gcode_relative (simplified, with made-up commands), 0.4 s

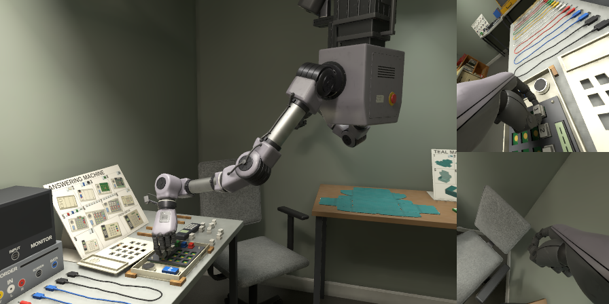R 592 -425 369, 0 0 -100, 100 0 0, 0, tips 33 78 94, 26 110 121, 5 40 64, -11 37 59, -27 36 54. L 355 615 48, 6 -14 -99, 69 -71 14, 6, tips 15 -31 124, 22 -61 125, 5 -44 66, -12 -41 59, -28 -39 53. Base. Camera -631 1177 543, 75 -65 -14, -66 -75 -1

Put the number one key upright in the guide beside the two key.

T2 G91 G1 X-0.9 Y1.8 Z-3.8 A0.0 B0.0 C0.0 S0.0
